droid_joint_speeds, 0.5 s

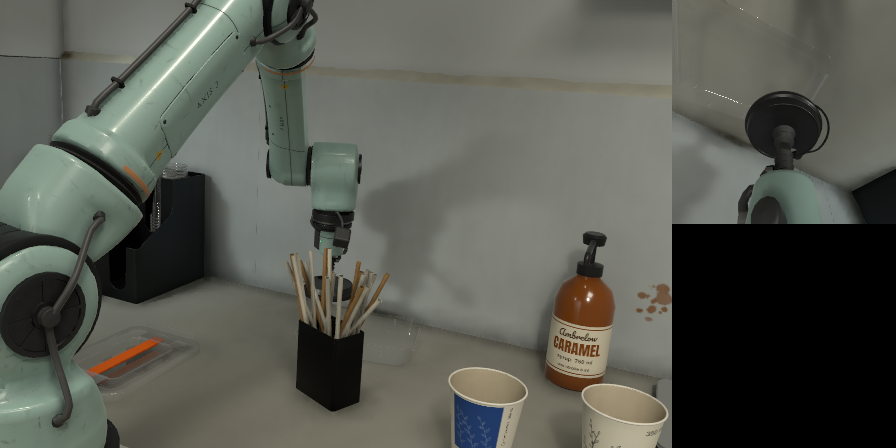R joints 12 43 24 98 -24 44 -25, 856 -72 93, 0 0 -100, -75 66 0, 0. Camera -86 -525 451, 88 42 -24, 44 -90 5

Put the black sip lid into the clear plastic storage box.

[0.28, 0.01, 0.04, 0.06, -0.07, -0.04, -0.37, 1.00]
